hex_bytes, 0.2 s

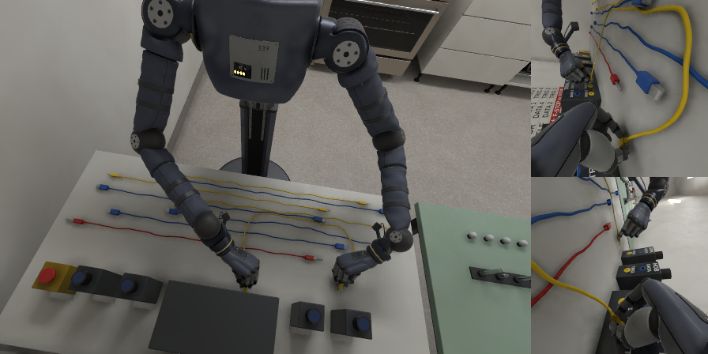R 0 811 86, 3 75 -66, 98 -16 -14, 0, tips 15 36 124, 16 56 125, 6 44 67, -9 40 59, -21 40 54. L 303 838 96, -10 76 -64, 99 0 -15, 1, tips 15 -36 123, 16 -61 124, 6 -43 72, -10 -40 64, -21 -39 58. Base. Camera 850, 6 87 49, 100 -7 0

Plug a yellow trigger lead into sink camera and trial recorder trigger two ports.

800800800800800800FED8008008008008008008008008008008008008008008007F78187FC8C57FF8E9FFF7FA8137FE7FC7FC7FE80080080080080D80380D8007F7800800800
